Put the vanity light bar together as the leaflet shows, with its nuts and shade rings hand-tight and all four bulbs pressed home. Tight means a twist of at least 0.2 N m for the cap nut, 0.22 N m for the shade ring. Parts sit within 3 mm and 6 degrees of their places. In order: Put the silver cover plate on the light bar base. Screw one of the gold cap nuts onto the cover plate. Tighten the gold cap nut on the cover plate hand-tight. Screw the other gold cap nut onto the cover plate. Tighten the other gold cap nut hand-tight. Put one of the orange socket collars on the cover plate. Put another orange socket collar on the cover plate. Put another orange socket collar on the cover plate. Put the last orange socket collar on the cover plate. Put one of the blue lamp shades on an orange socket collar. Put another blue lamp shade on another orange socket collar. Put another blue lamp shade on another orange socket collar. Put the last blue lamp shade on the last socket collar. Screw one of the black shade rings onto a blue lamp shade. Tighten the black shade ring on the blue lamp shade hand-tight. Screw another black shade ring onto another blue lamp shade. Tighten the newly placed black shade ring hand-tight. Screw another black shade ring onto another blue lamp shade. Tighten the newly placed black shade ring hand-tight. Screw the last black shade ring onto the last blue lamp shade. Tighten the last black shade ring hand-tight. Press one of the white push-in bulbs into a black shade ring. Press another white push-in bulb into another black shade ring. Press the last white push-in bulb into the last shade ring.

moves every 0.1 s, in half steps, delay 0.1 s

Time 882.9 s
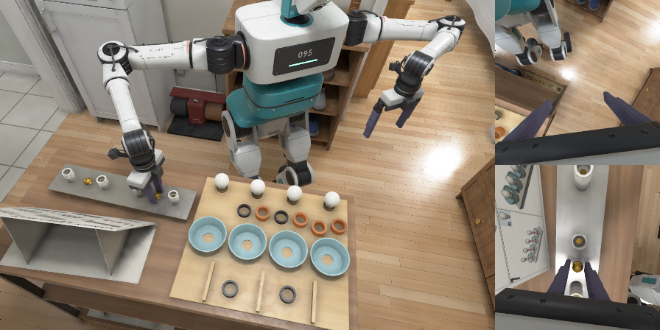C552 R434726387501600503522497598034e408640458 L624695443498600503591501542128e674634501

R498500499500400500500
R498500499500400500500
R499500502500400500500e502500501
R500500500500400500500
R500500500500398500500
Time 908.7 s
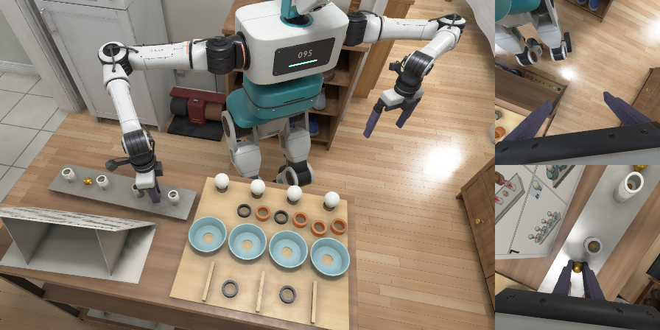C552 R435727387500600502484498599023e408641458 L624695443498600503591501542128e674633501

hold
R501500502502508501514
R501500502502512501511
R501500502500510500500
hold
hold
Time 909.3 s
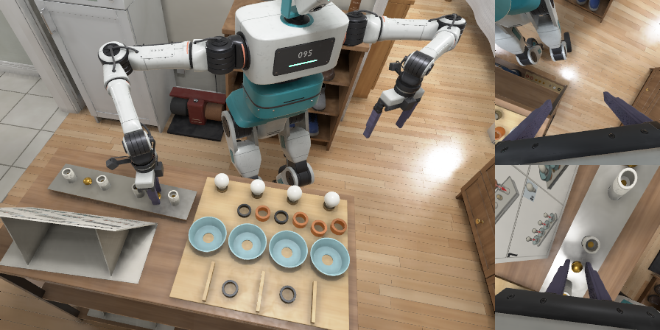C552 R435727388500600503490497599037e408641458 L624695443498600503591501542128e674633501

hold
hold
hold
R502476499
R511450499500498500500
R532432498500494500500
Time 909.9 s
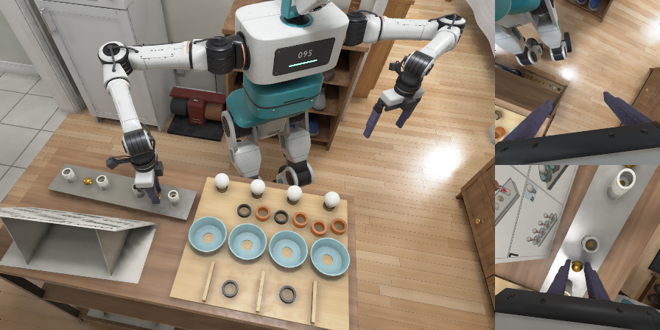C552 R435723387500600503490497599034e408641459 L624695443498600503591501542128e674633501

R558426492500490500500
R580436488502488501500
R592454487502486499508
R599472486501482498500
R603482485500482500517
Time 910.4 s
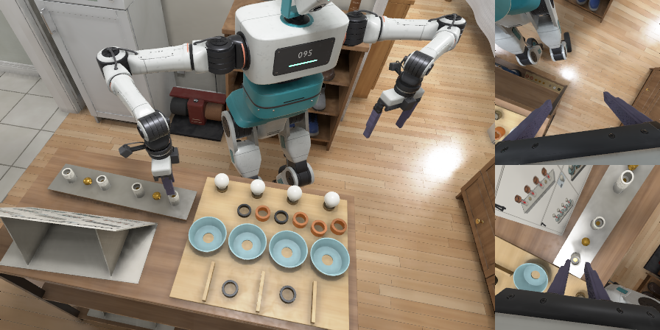C552 R455707385500600503479497598034e410640445 L624695443498600503591501542128e674633501

R607492486500482500500
R609498487501482498525
R607502484501482498500
R605504484500482500500e556492411 Le500502500
R605506484500482500500e561490417
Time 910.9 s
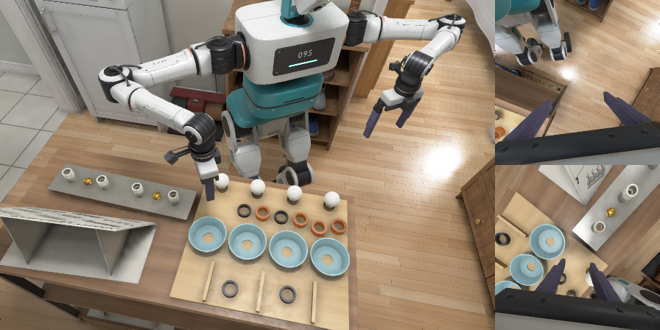C552 R485706381499600503462497593059e422638420 L624694443498600503591501542128e674633501

R605506484501482498500e566494422
R605508486501484498500e572494428
R602512487499484498505
R594516487499484498500
R582520488500486500500
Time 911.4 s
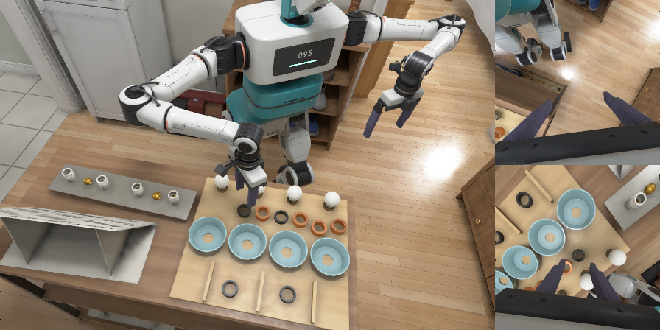C552 R511708377499600503449497586059e439637403 L624695443498600503591501542128e674633501

R551522493500490500500
R523522498499496498505
R506514500
R502504501
hold
